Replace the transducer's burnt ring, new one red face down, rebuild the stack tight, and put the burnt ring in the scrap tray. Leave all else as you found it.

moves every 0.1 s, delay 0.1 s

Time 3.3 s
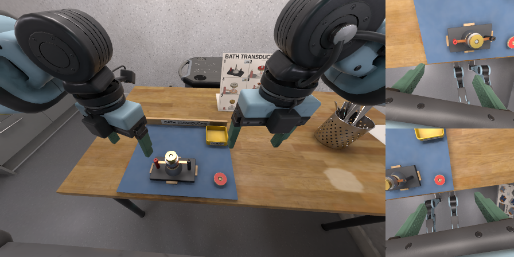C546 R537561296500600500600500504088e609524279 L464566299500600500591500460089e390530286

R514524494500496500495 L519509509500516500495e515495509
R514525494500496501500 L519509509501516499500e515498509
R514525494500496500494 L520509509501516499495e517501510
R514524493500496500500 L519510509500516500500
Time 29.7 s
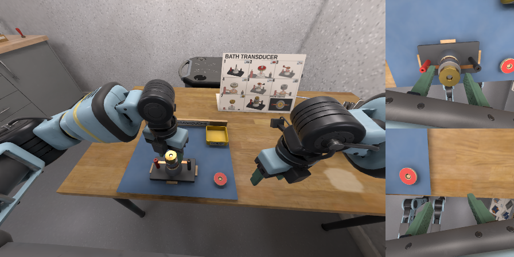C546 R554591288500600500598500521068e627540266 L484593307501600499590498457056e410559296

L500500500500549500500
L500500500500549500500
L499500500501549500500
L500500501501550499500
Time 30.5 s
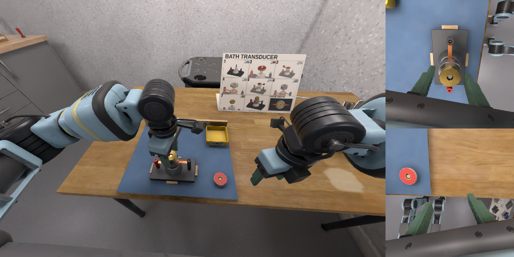C546 R554591288500600500598500521068e627540266 L484593307501600498467499406056e410557296

hold
L500500501
hold
hold
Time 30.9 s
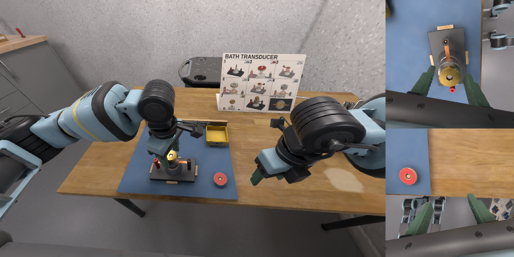C546 R554591288500600500598500521068e627540266 L484593307501600499460499408056e409557296

L500500500500500500494
hold
L500500500500500500494
hold
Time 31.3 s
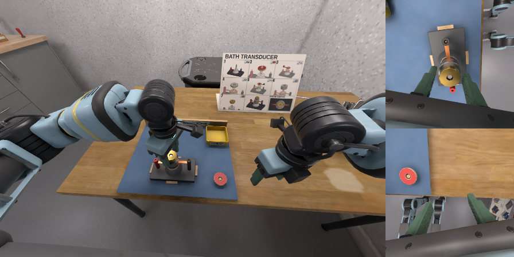C546 R554591288500600500598500521068e627540266 L484593307501600499460499408044e409557296

L500500500500500500494
hold
L500500500500500500494
hold
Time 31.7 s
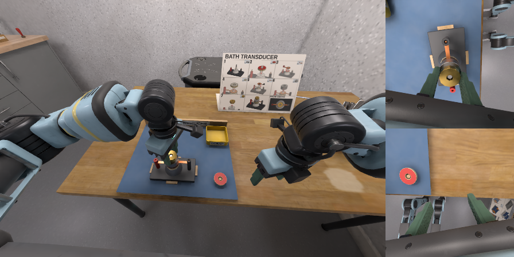C546 R554591288500600500598500521068e627540266 L484593307501600499460499408037e409557296

hold
hold
L500500500500500500494
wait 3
L500500500500493500500
L500500500499474500500
L500500500499456500500
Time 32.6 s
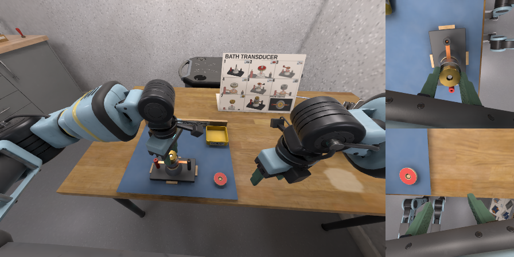C546 R554591288500600500598500521068e627540266 L484593307501600499469499405037e409557296

L500500500499449500500
L500500500499448500500
L500500500499448500500
L500500500499448500500
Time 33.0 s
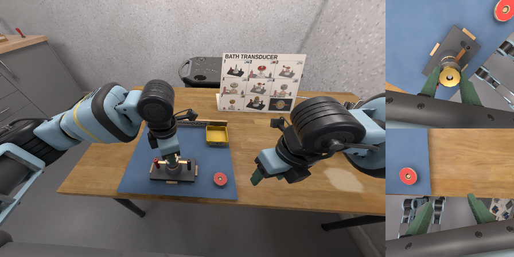C546 R554591288500600500598500521068e627540266 L484593307501600500542499409037e410559296

L500500500498447500500
L500500500498448500500
L500500500499448500500
L500500500499448500500
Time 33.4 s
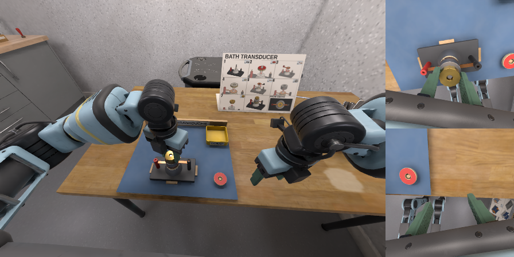C546 R554591288500600500598500521068e627540266 L484593307501600500594499466037e411562295

L500500500499447500500
L500500500499447500500
L500500500500448500500
L500500500500448500500
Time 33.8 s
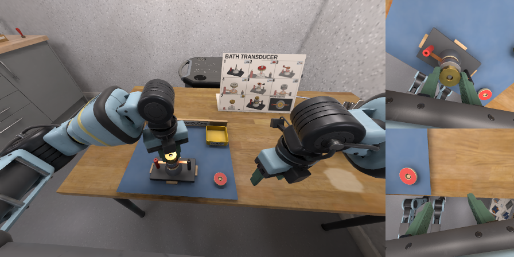C546 R554591288500600500598500521068e627540266 L484593307501600500590499543037e412565295

L500500500499448500500
L500500500499454500500
L500500500500474500500
L500500500500492500500
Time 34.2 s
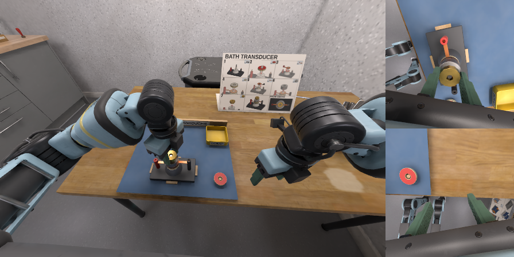C546 R554591288500600500598500521068e627540266 L484593307501600500542499591037e413568294

hold
hold
L500499500e498495501
L500498500e497493502
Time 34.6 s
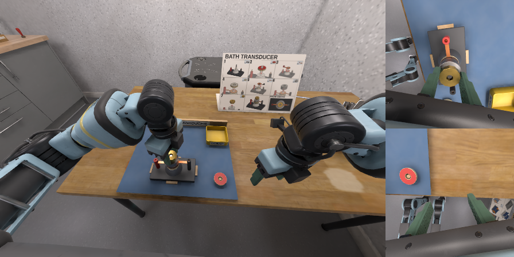C546 R554591288500600500598500521068e627540266 L484593307501600500540499592037e413569294

Le498495501
hold
hold
hold
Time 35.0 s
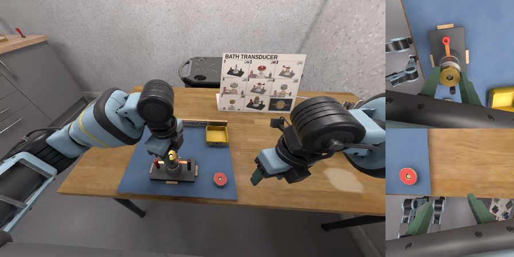C546 R547589287500600500598500520068e621538264 L478590306501600500541499591037e407565294

L500500500500500500519
hold
hold
hold
hold
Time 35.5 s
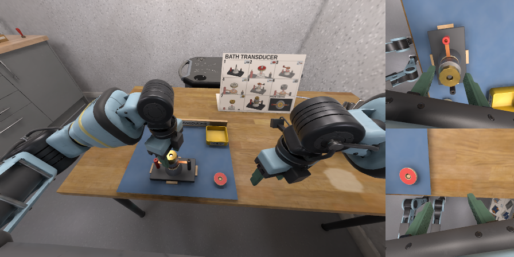C546 R554591288500600500598500521068e627541266 L484593307501600500540499592056e413567294

hold
L500500500500511500500
L500500500500531500500
L500500500500545500500
L500500499501549499500
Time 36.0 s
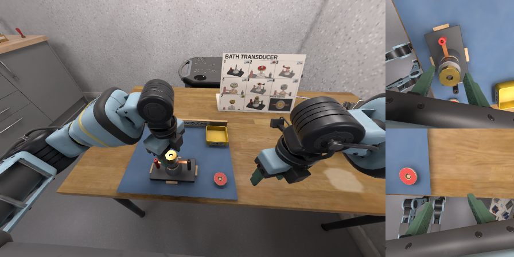C546 R554591288500600500598500521068e627541266 L484593307501600500558499581056e412566294

L500500499501549499500
L500500500500550500500
L500500501500550500500
L500500500500549500500
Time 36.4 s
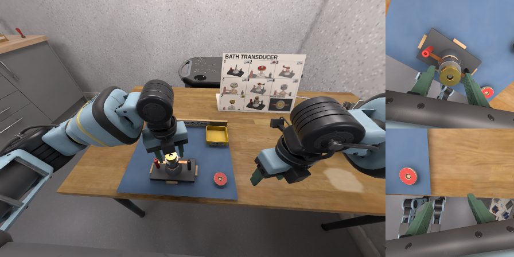C546 R554591288500600500598500521068e627541266 L484593307502600499598498520056e412564295

L500500500501549500500
L500500500501550499500
L500500500500550499500
L500500500500549500500
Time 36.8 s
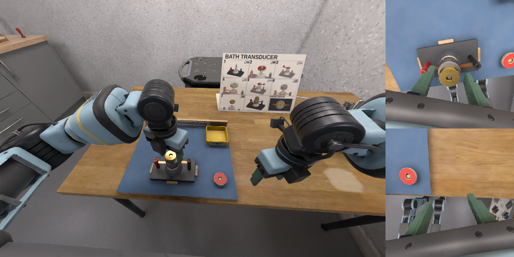C546 R554591288500600500598500521068e627541266 L484593307502600499586498448056e411563295

L500500500501549500500
L500500500501550500500
L500500500500550500500
L500500500500550500500
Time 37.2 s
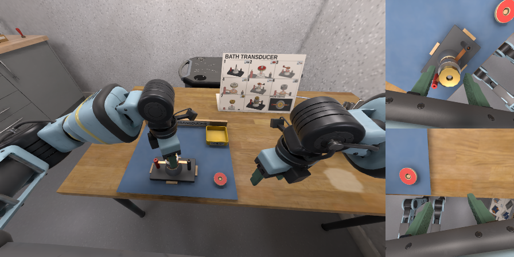C546 R554591288500600500598500521068e627541266 L484593307501600499528498404056e411561295

L500500500501549499500
L500500500501535499500
L500500500500515500500
hold
